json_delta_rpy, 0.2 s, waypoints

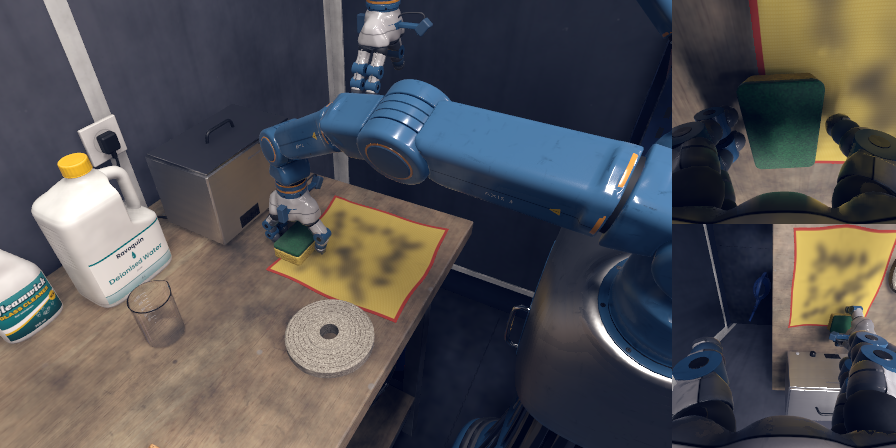R 555 -161 312, 0 0 -100, 0 100 0, 115, tips 0 -72 116, 15 70 117, -15 70 117. L 632 56 33, -1 0 -100, -100 -2 1, 81, tips 0 51 116, 15 -52 117, -15 -52 117. Camera 162 608 647, 44 -64 -63, -85 -53 -5

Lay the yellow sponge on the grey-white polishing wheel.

{"right": {"position": {"x": -0.3, "y": 0.1, "z": 0.2}}, "left": {"position": {"x": -0.3, "y": 0.6, "z": -1.5}, "rotation": {"roll": 0.0, "pitch": -0.1, "yaw": -0.1}, "grip": 0.68, "thumb": {"thumb_x": 0.0, "thumb_y": 1.0, "thumb_z": 0.0}, "index": {"index_x": 0.0, "index_y": 1.0, "index_z": 0.0}, "middle": {"middle_x": 0.0, "middle_y": 1.0, "middle_z": 0.0}}}
